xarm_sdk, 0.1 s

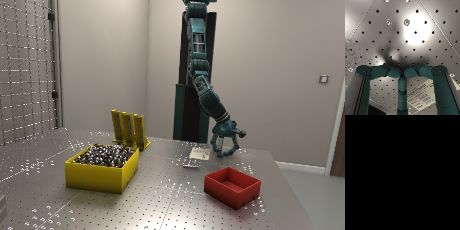R 449 199 -2, 0 0 -100, 26 -97 0, 10, tips 0 -13 135, 11 7 136, -12 7 136. Camera 1336 167 328, -96 -20 -19, -21 98 6
arm.set_servo_cartesian([449.1, 199.0, -1.8, -179.9, 0.1, 14.9])
arm.set_gripper_position(56)
arm.move_thumb(0.0, -13.3, 135.2)
arm.move_index(11.3, 6.5, 136.0)
arm.move_middle(-11.5, 6.7, 136.0)

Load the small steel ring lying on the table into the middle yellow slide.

arm.set_servo_cartesian([449.1, 199.0, 4.1, -179.9, 0.0, 14.9])
arm.set_gripper_position(0)
arm.move_thumb(0.0, -11.9, 135.0)
arm.move_index(7.4, 4.6, 133.5)
arm.move_middle(-7.1, 4.0, 133.4)
